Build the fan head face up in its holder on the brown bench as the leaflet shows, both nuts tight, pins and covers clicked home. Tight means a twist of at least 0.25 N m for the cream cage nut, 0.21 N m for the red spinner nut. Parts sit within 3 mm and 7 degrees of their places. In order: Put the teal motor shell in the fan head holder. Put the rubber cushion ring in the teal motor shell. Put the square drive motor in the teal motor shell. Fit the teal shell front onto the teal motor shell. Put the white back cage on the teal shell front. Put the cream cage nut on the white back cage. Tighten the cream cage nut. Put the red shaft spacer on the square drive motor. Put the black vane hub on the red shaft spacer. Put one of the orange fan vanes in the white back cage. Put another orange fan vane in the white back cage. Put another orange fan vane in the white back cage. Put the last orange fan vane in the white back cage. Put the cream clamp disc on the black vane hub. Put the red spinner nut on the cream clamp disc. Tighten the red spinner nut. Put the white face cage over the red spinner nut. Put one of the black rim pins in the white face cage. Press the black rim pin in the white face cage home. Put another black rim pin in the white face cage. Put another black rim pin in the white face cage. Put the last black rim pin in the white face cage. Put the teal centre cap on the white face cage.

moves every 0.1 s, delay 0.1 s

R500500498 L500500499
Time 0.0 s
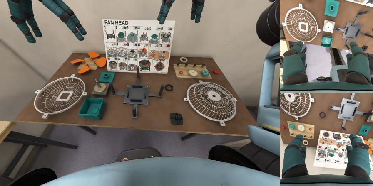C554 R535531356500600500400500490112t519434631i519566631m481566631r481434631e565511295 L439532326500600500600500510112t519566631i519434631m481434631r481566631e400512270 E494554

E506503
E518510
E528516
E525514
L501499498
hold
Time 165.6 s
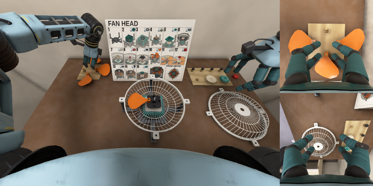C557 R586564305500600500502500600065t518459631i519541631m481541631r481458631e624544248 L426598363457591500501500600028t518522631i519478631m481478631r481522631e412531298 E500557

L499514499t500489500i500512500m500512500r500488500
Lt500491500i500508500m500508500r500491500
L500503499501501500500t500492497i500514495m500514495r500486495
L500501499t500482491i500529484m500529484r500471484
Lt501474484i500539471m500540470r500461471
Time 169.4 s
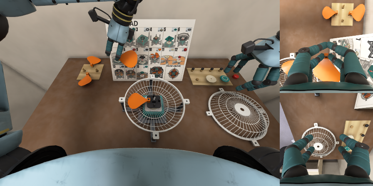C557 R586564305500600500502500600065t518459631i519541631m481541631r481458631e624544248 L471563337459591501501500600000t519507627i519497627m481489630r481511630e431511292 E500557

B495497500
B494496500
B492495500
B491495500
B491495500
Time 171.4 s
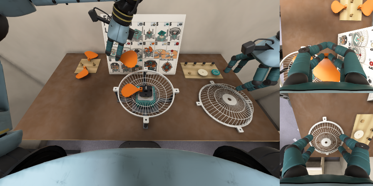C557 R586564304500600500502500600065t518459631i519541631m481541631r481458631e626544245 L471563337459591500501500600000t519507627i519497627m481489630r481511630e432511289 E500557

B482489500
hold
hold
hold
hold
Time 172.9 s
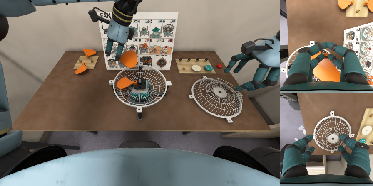C557 R586564305500600500502500600065t518459631i519541631m481541631r481458631e624544248 L471563337459591501501500600000t519507627i519497627m481489630r481511630e430511292 E500557

hold
L501500498
L509501492
L520503486500500499500
L533506478
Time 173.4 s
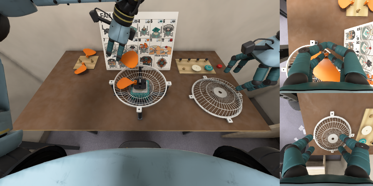C557 R586564305500600500502500600065t518459631i519541631m481541631r481458631e624544248 L473563336459591501501500600000t519507627i519497627m481489630r481511630e431511292 E500557

L542508474500500498500
L546511471500500498500
L547514471500500497500
L544520472499500497500
L540525474499499497500
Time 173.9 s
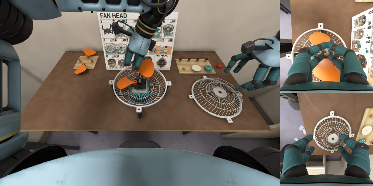C557 R586564305500600500502500600065t518459631i519541631m481541631r481458631e624544248 L490568325461592501501499600000t519507627i519497627m481489630r481511630e441511293 E500557

L528528481
L516527488
L506519495
hold
L499502499
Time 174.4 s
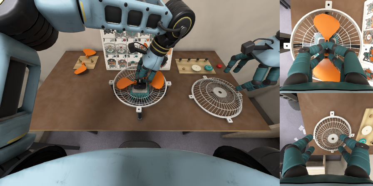C557 R586564305500600500502500600065t518459631i519541631m481541631r481458631e624544248 L500578319462593500501500600000t519507627i519497627m481489630r481511630e449515295 E500557

hold
hold
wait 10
L499500499500502499500
L499500499500503498500
hold
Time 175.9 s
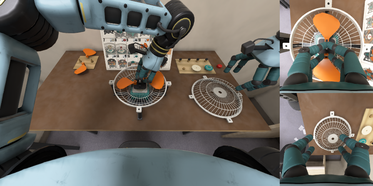C557 R586564305500600500502500600065t518459631i519541631m481541631r481458631e624544248 L500578319463593500502500600000t519507627i519497627m481489630r481511630e449515295 E500557

L499501499501502499500
L500502499
L500504499
L499507499500500500500
L499511499
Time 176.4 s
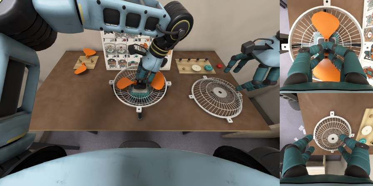C557 R586564305500600500502500600065t518459631i519541631m481541631r481458631e624544248 L500579319464593502504500600000t519507627i519497627m481489630r481511630e448515295 E500557

L498512499
L499511499
L499507499
hold
hold
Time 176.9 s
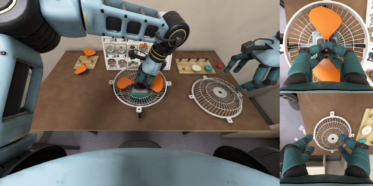C557 R586564305500600500502500600065t518459631i519541631m481541631r481458631e624544248 L500584319464593501504500600000t519507627i519497627m481489630r481511630e448517296 E500557

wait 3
Lt500482489i500527479m500537473r500464473
Lt500497498i500508495m500517490r500483490
L499499499t500512503i500486503m500494500r500506500
Lt500516504i500480504m500488501r500512501
Li500481504m500487501r500513501
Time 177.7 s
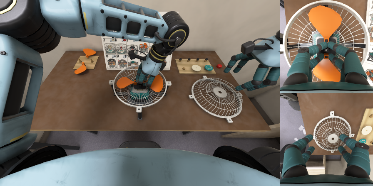C557 R586564305500600500502500600065t518459631i519541631m481541631r481458631e624544248 L500584319464593501504500600000t519509628i519496627m481488630r481512630e448517296 E500557

Lm500490501r500510501
Lm500496501r500504501
hold
Lm500501500r500499500
hold
hold
L499499499
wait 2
L493485502500503499500
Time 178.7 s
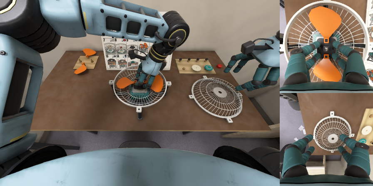C557 R586564305500600500502500600065t518459631i519541631m481541631r481458631e624544248 L500583319464593501504500600030t519523631i519477631m481477631r481523631e448517296 E500557

L486471507499507498500
L472463516499513497500e471485493
L459465523499517497500
L449474529499520497500
L445482531499522497500
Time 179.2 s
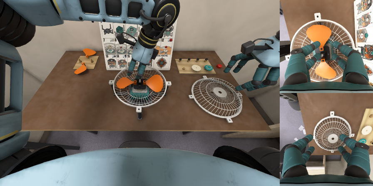C557 R586564305500600500502500600065t518459631i519541631m481541631r481458631e624544248 L493573324467594505516501599030t519523631i519477631m481477631r481523631e439513294 E500557

L445490532500523497500
L446494531500523497500t500498500i500501500m500501500r500499500
L448498530501523498500t500499500
L449500528501523499500
L451503528501523499500
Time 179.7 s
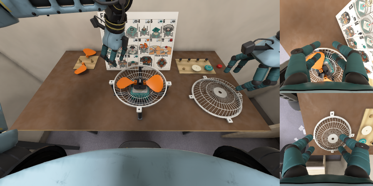C557 R586564305500600500502500600065t518459631i519541631m481541631r481458631e624544248 L469568339476596514550500586028t519522631i519478631m481477631r481523631e418514292 E500557

L452504527502523499500
L452506527502523499500e468513488
L452506527503523500500
L453508527503523501500
L453508527503523501500
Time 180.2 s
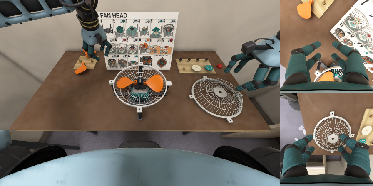C557 R586564305500600500502500600065t518459631i519541631m481541631r481458631e624544248 L451570350483596522574498567028t519522631i519478631m481478631r481522631e403520287 E500557

L452510527504523501500
L452512528504523501500
L451514528505523502500
L450517529505522502500
L448520530506522503500
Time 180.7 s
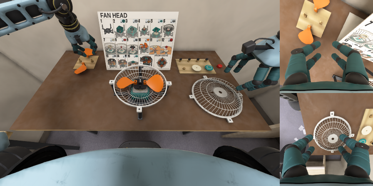C557 R586564305500600500502500600065t518459631i519541631m481541631r481458631e624544248 L430575364492594532594496535028t519522631i519478631m481478631r481522631e393528283 E500557

L447524530506522503500
L449531529506521503500e492518499
L454537526506519503500
L466538520505514503500
L478535512504509502500
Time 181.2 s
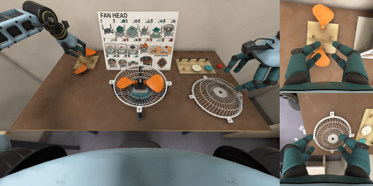C557 R586564305500600500502500600065t518459631i519541631m481541631r481458631e624544248 L409588377500592540600498505028t519522631i519478631m481478631r481522631e388536281 E500557

L489523506502505501500
L496512502
hold
hold
hold
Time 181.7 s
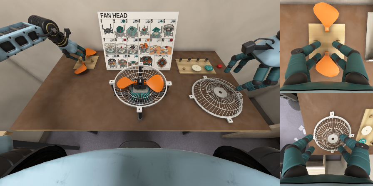C557 R586564305500600500502500600065t518459631i519541631m481541631r481458631e624544248 L405595380501591542600500498028t519522631i519478631m481478631r481522631e388540282 E500557

hold
hold
L501499499
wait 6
L501507498501500500500
L501514498501500501500
L500520498
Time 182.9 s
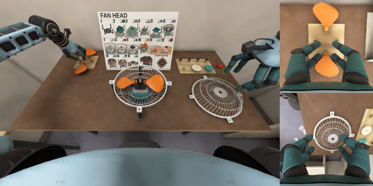C557 R586564305500600500502500600065t518459631i519541631m481541631r481458631e624544248 L405595380501591542600500498028t519522631i519478631m481478631r481522631e388540282 E500557

L500519499t500494500i500505500m500506500r500495500
L500513499t500488500i500511500m500512500r500489500
L500507499i500511500r500489500
L500502499t500491497i500512496m500512496r500487496
L500501499t500498500i500503500m500501500r500497500
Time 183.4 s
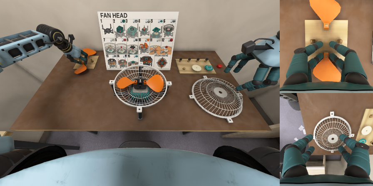C557 R586564305500600500502500600065t518459631i519541631m481541631r481458631e624544248 L405603380500591542600501498011t519513631i519486631m481486631r481514631e387542282 E500557

Lt500492496i500511495m500514494r500487494
L500499499t500485493i500521489m500526487r500475487
L500498499t500477485i500532477m500538474r500464474
L500496499t500474482i500535470m500543465r500458466
L500491498i500535469m500543464r500458465
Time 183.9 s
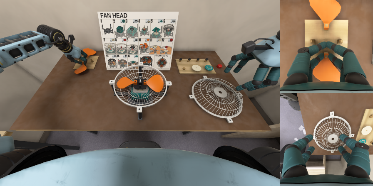C557 R586564305500600500502500600065t518459631i519541631m481541631r481458631e624544248 L405603380500591542600501498000t519505629i519495628m481488631r481511630e387543282 E500557

L500485498
L500479498t499475482
L500476499
L500481499
Lr500458465
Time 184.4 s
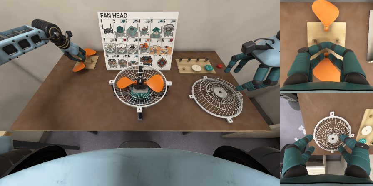C557 R586564305500600500502500600065t518459631i519541631m481541631r481458631e624544248 L405597380500591542600500498000t519505628i519495627m481489630r481511630e387541282 E500557

hold
hold
hold
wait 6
L510489492
L521479485
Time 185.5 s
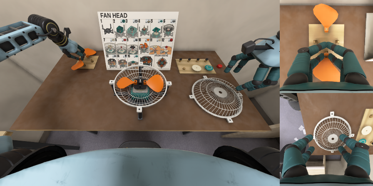C557 R586564305500600500502500600065t518459631i519541631m481541631r481458631e624544248 L405594380500591542600500498000t518505628i519495627m481489630r481511630e387540282 E500557

L536471476
L546470469e497484491
L552473465499500500500e500483494
L555476463
L556479463
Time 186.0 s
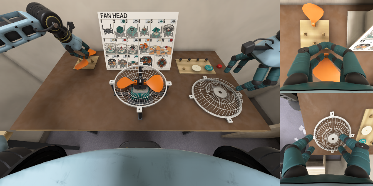C557 R586564305500600500502500600065t518459631i519541631m481541631r481458631e624544248 L419585370500590543600501498000t518505628i519495627m481489630r481511630e385535278 E500557

L557481462498500499500
L557482462
L557484461
L558485461498501500500e517480510
L558486461e521478512
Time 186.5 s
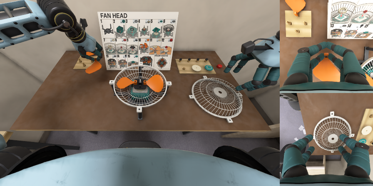C557 R586564305500600500502500600065t518459631i519541631m481541631r481458631e624544248 L445576353500591542600500499000t518505628i519495627m481489630r481511630e388530278 E500557

L558487461e525477513
L558489461498500499500
L558491461
L558492461498500499500
L558494461
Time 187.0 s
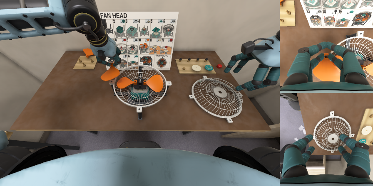C557 R586564305500600500502500600065t518459631i519541631m481541631r481458631e624544248 L470571337500592540600500498000t518505628i519495627m481489630r481511630e398521284 E500557

L559497460e544479515
L558504461499501500500e547482514
L554512463e548486513
L542520470
L529524479499500499500
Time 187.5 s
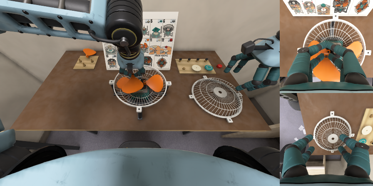C557 R586564305500600500502500600065t518459631i519541631m481541631r481458631e624544248 L492571323500592540600501498000t518505628i519495627m481489630r481511630e416512290 E500557

L514519488
L505511494
hold
hold
hold
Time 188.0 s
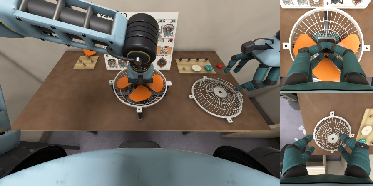C557 R586564305500600500502500600065t518459631i519541631m481541631r481458631e624544248 L499578317500592539600500498000t518505628i519495627m481489630r481511630e424513292 E500557

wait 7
L498499499
hold
hold
hold
hold
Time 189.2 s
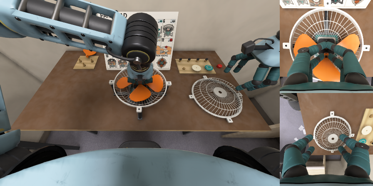C557 R586564305500600500502500600065t518459631i519541631m481541631r481458631e624544248 L499578317500592539600500498000t518505628i519495628m481489630r481511630e424513292 E500557

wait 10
L499500500498500500500
L499501500
L499501500498500500500
L499502499
L499503499
L499504499
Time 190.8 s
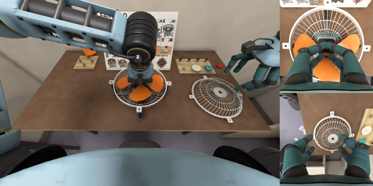C557 R586564305500600500502500600065t518459631i519541631m481541631r481458631e624544248 L499578317500593537600500498000t518505628i519495628m481489630r481511630e424513293 E500557

L499507499
L499510499
L499512499
L499511499
L499508499
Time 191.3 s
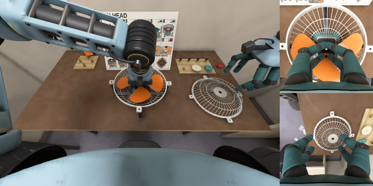C557 R586564305500600500502500600065t518459631i519541631m481541631r481458631e624544248 L499582317500593537600501498000t518505628i519495628m481489630r481511630e424514294 E500557

hold
hold
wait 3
L499500499t500477484i500534472m500542466r500459467
Lt500488492i500522485m500530480r500471481
Lt500507500i500498499m500505496r500496496
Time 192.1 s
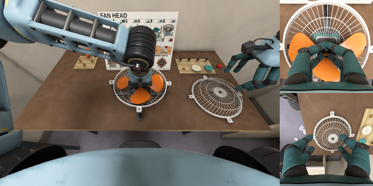C557 R586564305500600500502500600065t518459631i519541631m481541631r481458631e624544248 L499584317500593537600500498000t518505628i519495628m481489630r481511630e424515294 E500557

Lt500518503i500483503m500489500r500511501
Li500481504m500487501r500513501
Lm500486502r500513502
Lm500493501r500507501
L499499499
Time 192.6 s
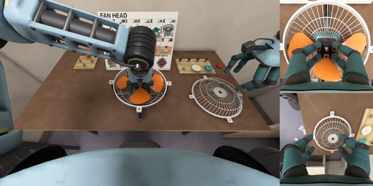C557 R586564305500600500502500600065t518459631i519541631m481541631r481458631e624544248 L499584317500593537600500498027t518522631i519479631m481477631r481523631e424515294 E500557

Li500499500
hold
Lm500501500r500499500
L499499499
hold
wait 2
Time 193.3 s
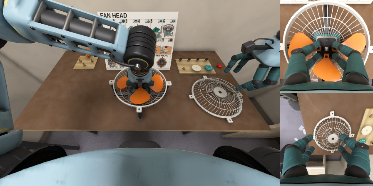C557 R586564305500600500502500600065t518459631i519541631m481541631r481458631e624544248 L499584317500593537600500498029t518523631i519477631m481476631r481523631e424515294 E500557

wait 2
L494485502
L486471505
L470462512
L455465519
L444474524501500500500e451505479
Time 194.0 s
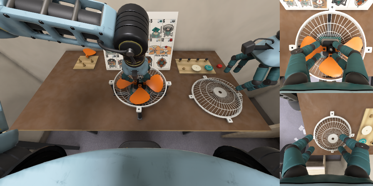C557 R586564305500600500502500600065t518459631i519541631m481541631r481458631e624544248 L495576319501593537600500498029t518523631i519477631m481477631r481523631e419514292 E500557

L438482527e450510477
L436489528e453514477
L435494528501499501500
L435498528
L436502527502499501500
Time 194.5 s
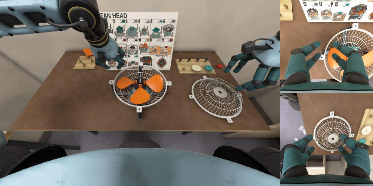C557 R586564305500600500502500600065t518459631i519541631m481541631r481458631e624544248 L468568332501593538600500498030t518523631i519477631m481477631r481523631e398519283 E500557

L441505525
L450508521
L467506514
L483504507
hold
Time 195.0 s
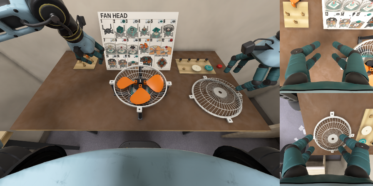C557 R586564305500600500502500600065t518459631i519541631m481541631r481458631e624544248 L447570342501592539600500498030t518523631i519477631m481477631r481523631e386528275 E500557

hold
hold
B501501500
B507506500
B516514500
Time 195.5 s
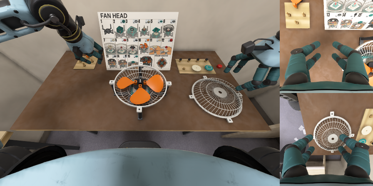C557 R586564305500600500502500600065t518459631i519541631m481541631r481458631e624544248 L446571342500592539600500498030t518523631i519477631m481477631r481523631e386528275 E500557

B523520499
B522519499
B513511500
hold
hold
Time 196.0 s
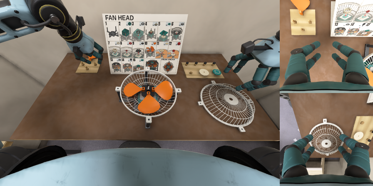C558 R586564304500600499502501600065t518459631i519541631m481541631r481458631e626544246 L447572342501592538600500499030t518523631i519477631m481477631r481523631e388528272 E500557

hold
hold
hold
hold
hold
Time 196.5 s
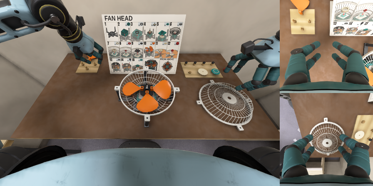C557 R586564305500600500502500600065t518459631i519541631m481541631r481458631e624544248 L447571342500592539600500499030t518523631i519477631m481477631r481523631e386528274 E500557

hold
hold
hold
hold
hold
